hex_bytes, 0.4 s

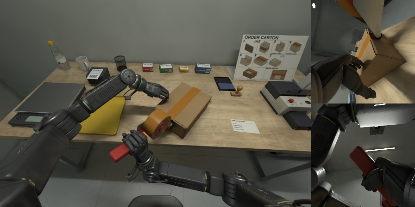R -111 365 191, -67 -41 62, 28 -91 -30, 0, tips 9 45 90, 20 29 69, 3 27 68, -6 20 66, -17 33 84. L 18 462 448, 35 85 39, -89 17 43, 72, tips 13 3 104, 18 -82 105, 3 -81 105, -11 -82 103, -23 -83 89. Base. Head 0 49. Camera 1453, 0 75 66, 100 0 0

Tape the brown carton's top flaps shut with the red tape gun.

7E77F38027F081980AFFF8008008008008008008008008008008008008008008008008008008008008004C680080080080E8007F5800800800800800800800800800800800800800800
